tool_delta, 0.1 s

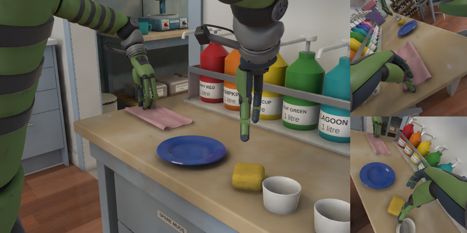R 132 248 652, 0 100 0, 29 0 96, 84, tips 15 -9 143, 23 90 144, 6 91 144. L -105 358 1138, 0 100 0, -58 0 82, 22, tips 15 -22 147, 23 -59 143, 6 -58 144. Camera 1234, 0 33 94, 100 1 0

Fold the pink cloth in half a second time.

R500500500500500500499t500501500i500500500m500500500 L500495502500500500491t500495500i500504500m500505500
